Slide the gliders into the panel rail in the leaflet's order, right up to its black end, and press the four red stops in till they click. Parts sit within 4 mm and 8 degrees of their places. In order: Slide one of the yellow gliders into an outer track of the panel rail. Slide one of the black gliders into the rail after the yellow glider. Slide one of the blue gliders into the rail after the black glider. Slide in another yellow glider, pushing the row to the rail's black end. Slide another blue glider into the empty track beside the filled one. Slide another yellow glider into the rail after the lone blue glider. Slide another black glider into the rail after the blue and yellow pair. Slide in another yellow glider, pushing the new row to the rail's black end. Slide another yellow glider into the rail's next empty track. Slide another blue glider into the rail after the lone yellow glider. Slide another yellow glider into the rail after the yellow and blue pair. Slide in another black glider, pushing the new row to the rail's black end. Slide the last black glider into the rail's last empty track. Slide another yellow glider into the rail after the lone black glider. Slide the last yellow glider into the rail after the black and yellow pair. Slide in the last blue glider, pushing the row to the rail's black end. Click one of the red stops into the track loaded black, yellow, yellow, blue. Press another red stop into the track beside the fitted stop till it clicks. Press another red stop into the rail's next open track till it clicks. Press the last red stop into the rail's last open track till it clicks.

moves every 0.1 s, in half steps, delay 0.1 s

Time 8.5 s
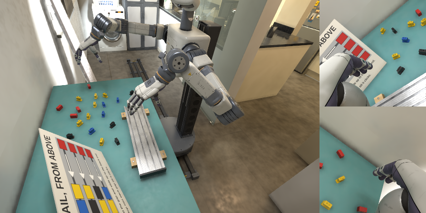C541 R408606463500600500405500470096t515488623i521606624m504606625r487607622l472604602e439580550 L494605371500600499596500530096t515512623i521394624m504394625r487393622l472396602e581608373

hold
Rm500498500
Ri498500500m500481499r500489501l500498501
Ri496500500m500456485r500458494l502476507
Ri495500500m502446462r502437467l506446496
Rm502461457r503452448l507440467
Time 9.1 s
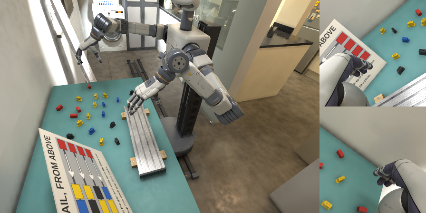C541 R408606463500600500405500470090t515488623i519605624m504582622r487588622l472596606e439580550 L494605371500600499596500530096t515512623i521394624m504394625r487393622l472396602e581608373

Ri498500500m502484471l504464455
Rl501491467
Rm500499494l500501486
Rm500500495r500500495l501500495
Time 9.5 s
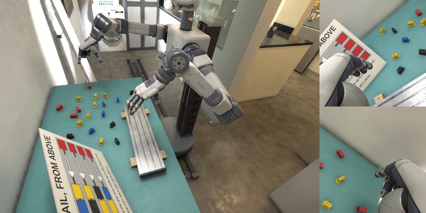C541 R408606463500600500405500470071t515488623i515605624m506543579r490540571l478538565e439580550 L494605371500600499596500530096t515512623i521394624m504394625r487393622l472396602e581608373

Rl501501497 B500501503
Rr500500498 B500502511
Rr500500499 B500504524
B500506536
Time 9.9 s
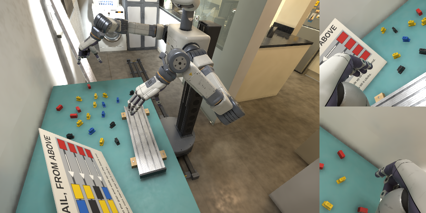C541 R408606461500600500405500469072t515488623i515606624m506543574r490540567l479539560e439580549 L495604370500600499595500531096t515512623i521394624m504394625r487393622l472396602e582608373

B500509548
B501511557
B501512566
B501513573
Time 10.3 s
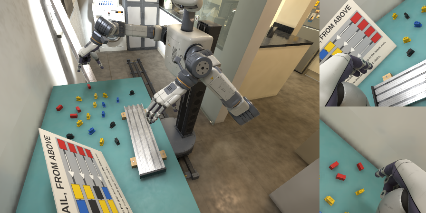C541 R417606440500600500410500457072t515488623i515606624m506543574r490540566l479539560e436580531 L514604360500600499591500542096t515512623i521394624m504394625r487393622l472396602e600608374

B502514579
B504514582
B504514582
B504513583
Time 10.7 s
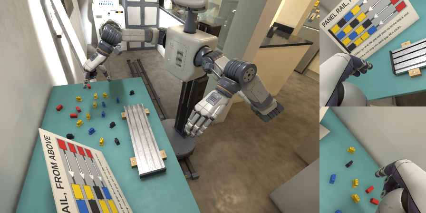C541 R437606405500600500421500439072t515488623i515606624m506543574r490540566l479539560e436580498 L549605349500600499579501561096t515512623i521394624m504394625r487393622l472396602e630608381

B505512581
B506510576
B506509570
B505508563
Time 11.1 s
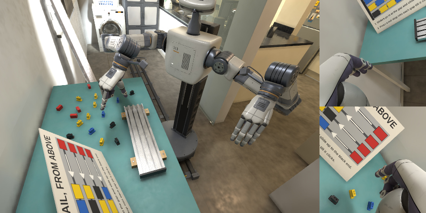C541 R464606375500600500437500422072t515488623i515606624m506543574r490540566l479539560e441580465 L586605345500600499563501577096t515512623i521394624m504394625r487393622l472396602e657608395

B504507554
B504505544
B503503532
B501502519
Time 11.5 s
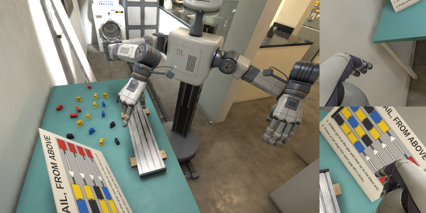C541 R486606358499600500450500413072t515488623i515606624m506543574r490540566l479539560e449580443 L612605348500600499550501587096t515512623i521394624m504394625r487393622l472396602e673608409

B500501508
hold
hold
hold
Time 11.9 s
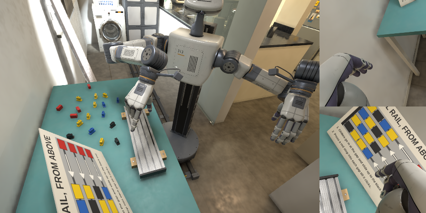C541 R491606355500600500453500412072t515488623i515606624m506543574r490540566l479539560e451580439 L617605350501600499547500588096t515512623i521394624m504394625r487393622l472396602e677608412

hold
hold
hold
hold
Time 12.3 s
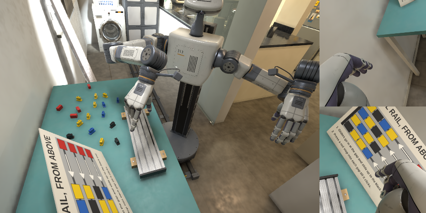C541 R491606355500600500453500412072t515488623i515606624m506543574r490540566l479539560e451580439 L616605349501600499547500588096t515512623i521394624m504394625r487393622l472396602e677608412

R497500501t500501500i500499500
R486506500t500512502i500489502
R468512502500502500500t500513501i500487501
R440524502500504500500t500514501i500485501
R412534504500504500500t500511500i500488500
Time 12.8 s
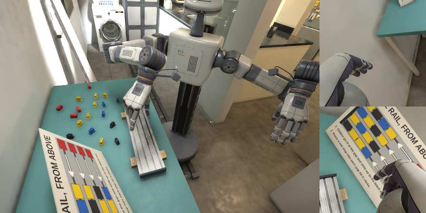C541 R488607355500600500453500412056t515498625i515595625m506543574r490540566l479539560e450581440 L617605349501600499547500588096t515512623i521394624m504394625r487393622l472396602e677608412

R385544503500506500500t500511500i500488500
R369548506500506500500t500512500i500489500
R362550506500508500500t500510500i500488500
R364552507500508500500t500509500i500488500
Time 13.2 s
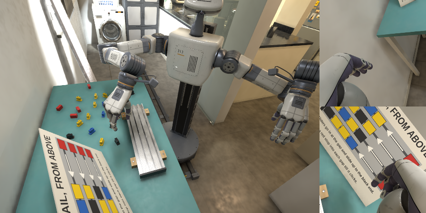C541 R468614355500600500450500414034t515512625i515579625m506543574r490540566l479539560e441585448 L616605349501600499547500588096t515512623i521394624m504394625r487393622l472396602e677608412

R366552506500508500500t500509500i500495500
R362554506500506500500t500502500
R362552506500506500500t501507498i501489498m500500499r500500499l500500499
R359552506499508502500t500504500i500497500m500500501r500501500l500499500
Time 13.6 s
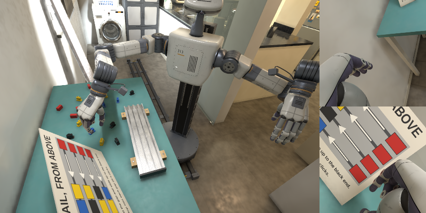C541 R441625356500600500446500416019t515522625i515570626m506543574r490540566l479539560e434591457 L616605349501600499547500588096t515512623i521394624m504394625r487393622l472396602e677608412

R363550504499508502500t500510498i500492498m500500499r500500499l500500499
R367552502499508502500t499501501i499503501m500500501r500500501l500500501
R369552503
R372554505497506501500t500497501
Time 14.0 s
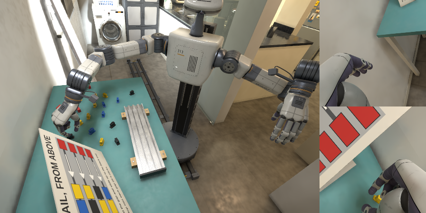C541 R414635357500600501442500419008t515529624i516563625m506543573r490540566l479539559e432594460 L616604349501600499547500588096t515512623i521394624m504394625r487393622l472396602e677608412

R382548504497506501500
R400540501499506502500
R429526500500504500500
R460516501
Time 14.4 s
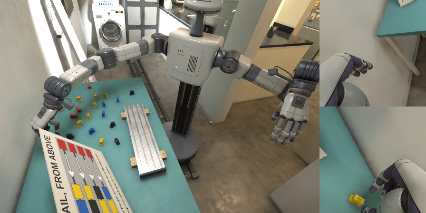C541 R391644358500600500439500421013t515527625i515567626m506543574r490540567l479539560e436597455 L616604349501600499547500588096t515512623i521394624m504394625r487393622l472396602e677608412

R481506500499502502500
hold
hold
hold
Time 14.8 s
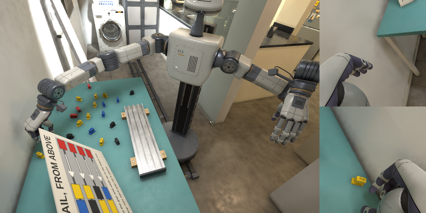C541 R385646359500600500438500422013t515527625i515567626m506543574r490540567l479539560e439597451 L616605349501600499547500588096t515512623i521394624m504394625r487393622l472396602e677608412

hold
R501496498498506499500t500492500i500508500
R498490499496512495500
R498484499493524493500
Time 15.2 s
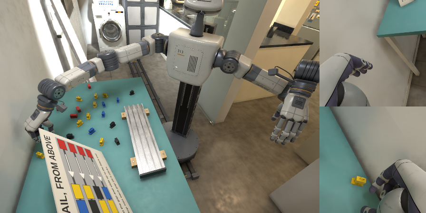C541 R386646359500600500437500423016t515525625i515569626m506543574r490540567l479539560e439597451 L616605349501600499547500588096t515512623i521394624m504394625r487393622l472396602e677608412

R497482498490536489500
R498484499486548489500
R497488501484552488500t500499500
R497492501481554488500
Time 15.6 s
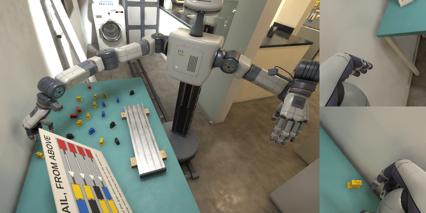C541 R385643358506599491418499442025t515519625i515575626m506543574r490540567l479539560e438596452 L616605349501600499547500588096t515512623i521394624m504394625r487393622l472396602e677608412

R497496501480554490500
R498500499483550494500
R500502500484542495500
R501500498488530497500
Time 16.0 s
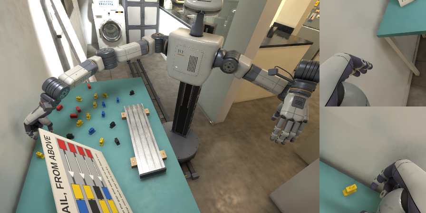C541 R385642358506597478405499470025t515518625i515575626m506543574r490540567l479539560e437596453 L616605349501600499547500588096t515512623i521394624m504394625r487393622l472396602e677608412

R499498502494518499500
R499498502498508499500
hold
hold
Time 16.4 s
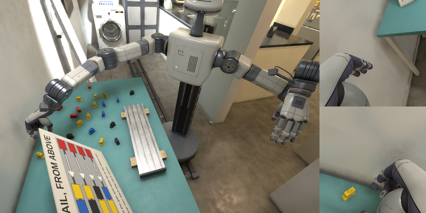C541 R385642358504596472401499484025t515518625i515575626m506543574r490540567l479539560e437596453 L616605349501600499547500588096t515512623i521394624m504394625r487393622l472396602e677608412

R499500502e500510500
R493500512500502500500e493508515 B502501502
R484502530500504500500 B504503507
R472502549500506500500 B506506512
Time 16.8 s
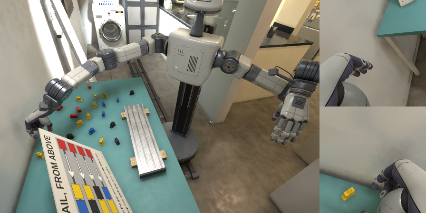C541 R384642358504596472401500485025t515518625i515575626m506543574r490540567l479539560e437597454 L617604349501600499547500588096t515512623i521394624m504394625r487393622l472396602e677608412

R466502562500506500500 B508509516
R462500573500506500500 B509510518
R458500575500508500500 B510510519
R458500575500508500500 B510509519
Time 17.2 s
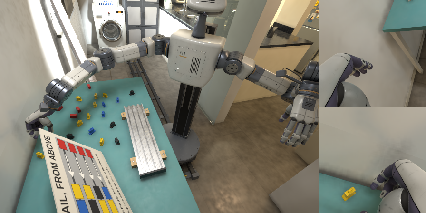C541 R385642358504596472401499484025t515518625i515575626m506543574r490540567l479539560e432598455 L625605347501600499543500590096t515512623i521394624m504394625r487393622l472396602e681608413

R463500564500506500500 B509508516
R472500549501504498500 B506506512
R484500530 B504503507
R493500515
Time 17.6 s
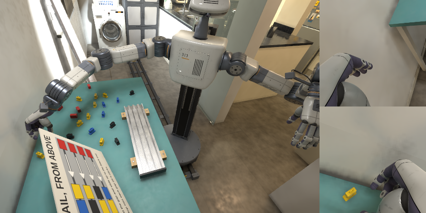C541 R385642357504596472401500485025t515518625i515575626m506543574r490540567l479539560e430598456 L632605346501600499539500592096t515512623i521394624m504394625r487393622l472396602e686608414

hold
hold
hold
hold
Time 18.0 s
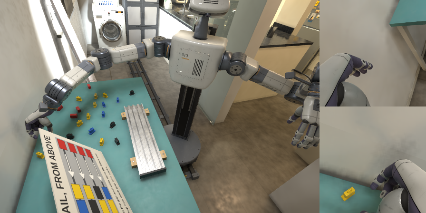C541 R384642358504596472401500484025t515518625i515575626m506543574r490540567l479539560e429598456 L632604346501600499539500592096t515512623i521394624m504394625r487393622l472396602e687608414

hold
hold
hold
hold
R500500500497508501500
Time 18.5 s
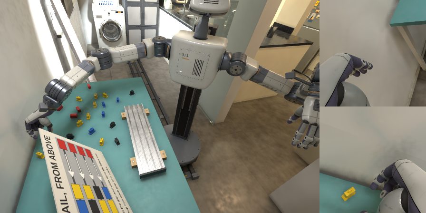C541 R385642358504596472401500484025t515518625i515575626m506543574r490540567l479539560e429598456 L632605346501600499539500592096t515512623i521394624m504394625r487393622l472396602e687608414

R500502500493518500500
R500506500486534500500
R502510501481548500500
R503516499480552502500
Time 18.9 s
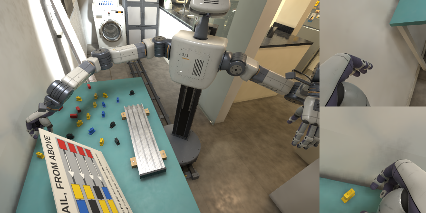C541 R384642358501594467400499496025t515518625i515575626m506543574r490540567l479539560e429599456 L632605346501600499539500592096t515512623i521394624m504394625r487393622l472396602e687608414

R504520498482550503500
R501520498486538503500
R501514498489526503500
hold
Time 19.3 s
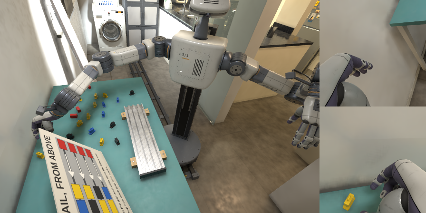C541 R384646357486589457404499530025t515518625i515575626m506543574r490540567l479539560e432602452 L632605346501600499539500592096t515512623i521394624m504394625r487393622l472396602e687608414

hold
hold
hold
R493516481
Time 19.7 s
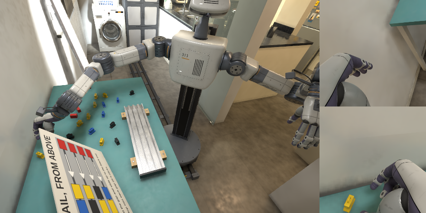C541 R385646357484588456406500533025t515518625i515575626m506543574r490540567l479539560e432602451 L632605346501600499539500592096t515512623i521394624m504394625r487393622l472396602e687608414

R484532462500502500500
R481550448
R481552451
R487544468
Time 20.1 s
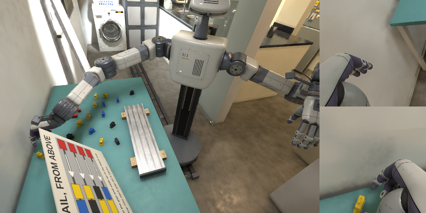C541 R382653350484589456406500533025t515518625i515575626m506543574r490540567l479539560e437604443 L632605346501600499539500592096t515512623i521394624m504394625r487393622l472396602e687608414

R494528487t500507500i500493500
R499514497t500513500i500487500
Rt500512500i500486500
Rt500511500i500492500
